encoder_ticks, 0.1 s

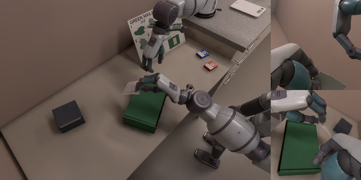R joints 84 9 -87 89 77 -65 3, 567 251 990, -11 -19 -98, 20 96 -21, 46, tips 22 25 153, 30 91 154, 6 91 154. L joints -15 19 9 128 118 26 -107, 535 424 1013, 81 37 -46, -46 -10 -88, 0, tips 22 -52 153, 29 -69 154, 6 -67 155. Torso joints 554. Base. Camera 284 819 1628, 34 -48 -81, -81 -59 0
3006,2151,1059,3065,2921,1305,2080,46,22,25,153,30,91,154,6,91,154,1881,2264,2153,3502,3388,2339,835,0,22,-52,153,29,-69,154,6,-67,155,554,0,0,2048

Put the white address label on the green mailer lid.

3005,2151,1059,3064,2922,1306,2078,46,22,25,153,30,91,155,6,91,154,1891,2264,2050,3557,3452,2517,688,0,22,-61,150,29,-63,152,6,-62,153,555,0,0,2048
